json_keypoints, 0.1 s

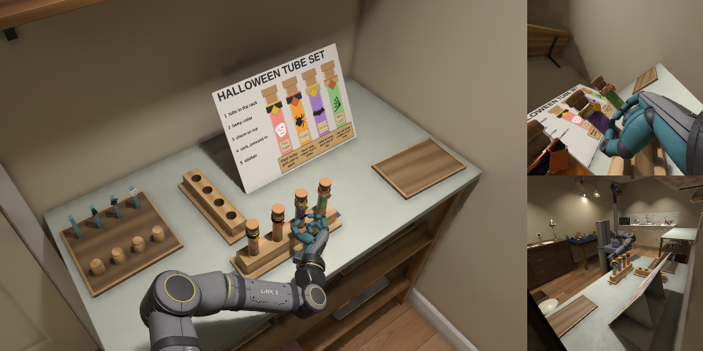R 401 -465 97, 99 -10 0, -10 -99 0, 11, tips 14 22 91, 14 55 92, 5 37 58. Base. Camera -73 -12 960, 55 -39 -74, -58 -82 0
{"arm": {"points": [281.7, -453.0, 97.1, 402.7, -449.6, 96.9, 399.5, -480.8, 96.8], "thumb": [14.2, 22.0, 90.6], "index": [14.3, 55.1, 92.2], "middle": [5.2, 36.9, 57.7]}, "base": [0.0, 0.0, 0.000]}

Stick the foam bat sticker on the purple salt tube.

{"arm": {"points": [282.1, -452.6, 97.5, 403.0, -450.4, 97.5, 400.0, -479.1, 97.4], "thumb": [13.8, 22.4, 90.0], "index": [14.5, 51.5, 90.9], "middle": [5.2, 37.0, 57.9]}, "base": [0.0, 0.2, 0.000]}
